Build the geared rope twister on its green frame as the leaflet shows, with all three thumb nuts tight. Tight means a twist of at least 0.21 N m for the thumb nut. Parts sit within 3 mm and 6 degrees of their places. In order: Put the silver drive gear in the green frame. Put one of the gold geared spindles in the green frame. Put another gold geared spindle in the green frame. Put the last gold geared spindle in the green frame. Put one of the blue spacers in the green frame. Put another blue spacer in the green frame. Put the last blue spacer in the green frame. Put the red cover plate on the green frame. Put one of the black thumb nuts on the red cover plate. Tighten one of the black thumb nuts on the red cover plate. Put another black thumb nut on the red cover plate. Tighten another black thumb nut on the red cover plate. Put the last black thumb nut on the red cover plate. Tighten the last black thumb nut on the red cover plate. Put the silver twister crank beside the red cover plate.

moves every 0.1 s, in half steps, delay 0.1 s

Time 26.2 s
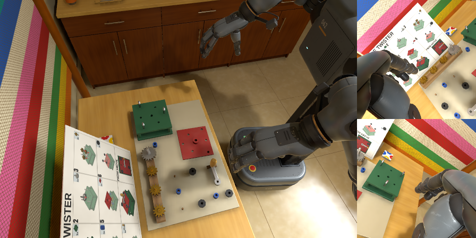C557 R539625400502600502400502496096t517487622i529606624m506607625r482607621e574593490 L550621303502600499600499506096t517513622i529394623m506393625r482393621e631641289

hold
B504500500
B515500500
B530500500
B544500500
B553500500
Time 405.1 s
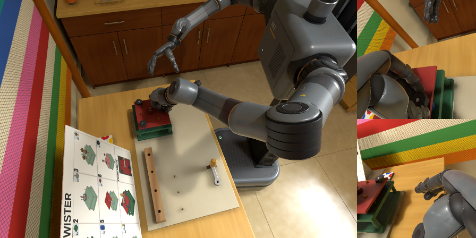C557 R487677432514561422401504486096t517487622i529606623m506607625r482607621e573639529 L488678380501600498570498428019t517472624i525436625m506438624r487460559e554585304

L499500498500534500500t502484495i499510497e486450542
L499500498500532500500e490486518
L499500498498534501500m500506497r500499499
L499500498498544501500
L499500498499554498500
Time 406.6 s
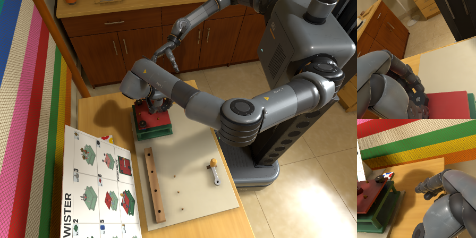C557 R487677432514561422401504486096t517487622i529606623m506607625r482607621e573639529 L487678382498600500419499442018t517471624i525436625m506438624r486457557e534607322

L500500500498576501500e473500559
L499500498498576501500
L499500498498578501500e482496551
L499500498498578501500
L499500498498570501500
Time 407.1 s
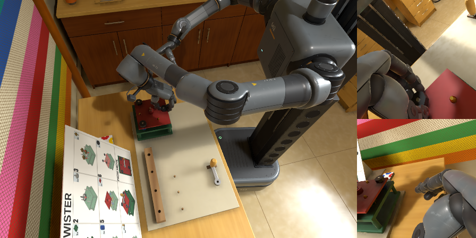C557 R487677432514561422401504486096t517487622i529606623m506607625r482607621e573639529 L487679383499600502400499509018t517471624i525435625m506438624r486457557e529607335

L499498498498554501500
L499498498498536501500
hold
L499498498498504501500
hold
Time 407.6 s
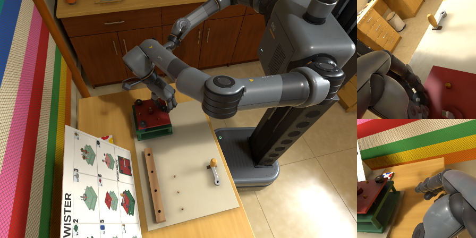C557 R487677432514561422401504486096t517487622i529606623m506607625r482607621e573639529 L488678383499600502407499537018t517471624i525436625m506438624r486457557e528608337

hold
L500500500t500492498i500506499m500504499
Lt500499500i500501500m500501500
L502500499t500501500i500499500m500499500
Lt500501500i500499500m500498500
Lt500502500i500498500m500497500
Lt500502500i500497500m500497500
Lt500505500i501494500m500494500r500501503
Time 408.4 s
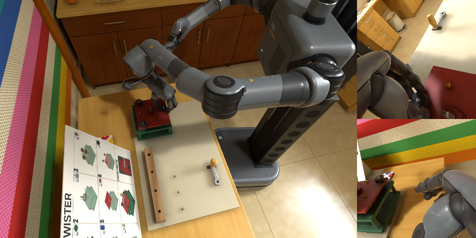C557 R487677432514561422401504486096t517487622i529606623m506607625r482607621e573639529 L488678383499600501407498537025t517475624i525433625m506434625r486457557e528608337

Lt500503500i500496499r500502506
Li500498499r500503507
Lr500501506
Lr500500504
hold
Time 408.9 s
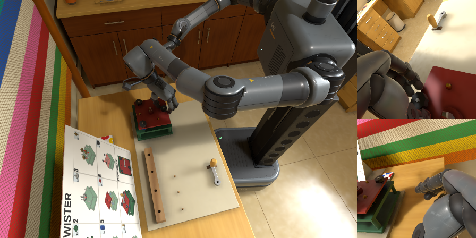C557 R487677432514561422401504486096t517487622i529606623m506607625r482607621e573639529 L488679383499600501407498537032t516478624i526429624m506429625r487460565e528608337

L500500500500480500500r500500502e501496497
L500500500500440500500t500499500
L499500498500408500500e511498465
L501500497500396500500
L499498498502394499500
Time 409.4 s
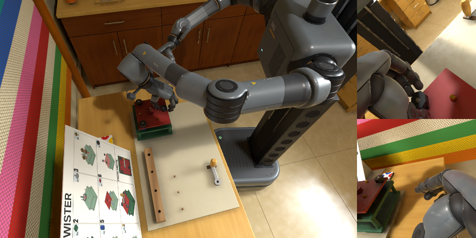C557 R487678432514561422401504486096t517487622i529606623m506607625r482607621e573639529 L487679382498600500402498480031t516477624i526429624m506429625r487460567e530607330

L501498497502394499500e534484425
L501498497502394499500
L502498499501392502500e549470420
L503500501501392502500
L500498500501394502500e558458438
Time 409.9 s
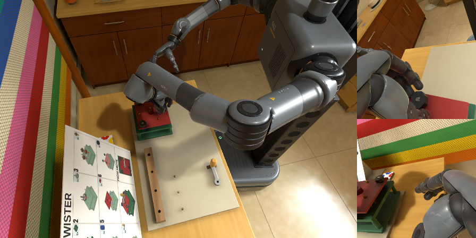C557 R487677432514561422401504486096t517487622i529606623m506607625r482607621e573639528 L486678381499600498464497407031t516477624i526429624m506429625r487460567e542601310

L502500499503400501500
L502498499503412501500e543444474
L500498500501420502500
L501500502501436502500
L502500503503458501500e509442523
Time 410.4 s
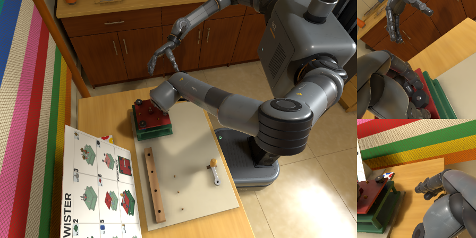C557 R487677432514561422401504486096t517487622i529606623m506607625r482607621e573639528 L487679379500600498540498409031t516477624i526429624m506429625r487460567e551586305

L501500502501472502500
L499500498499474503500e501450532
L501498497500474500500e503470517
L506500501502476499500
L503500501500474500500
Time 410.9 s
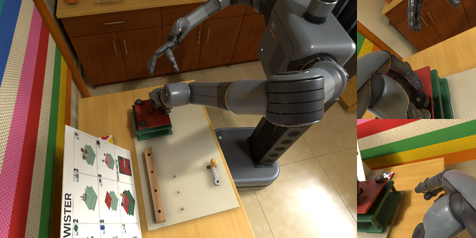C557 R487677432514561422401504486096t517487622i529606623m506607625r482607621e573639529 L488678380501600498562498421031t516477624i526429624m506429625r487460567e552577310

L502502499500474500500
L499500498500460500500
L500500500500434500500e504556469
L497496499501424502500
L498496501502452503500
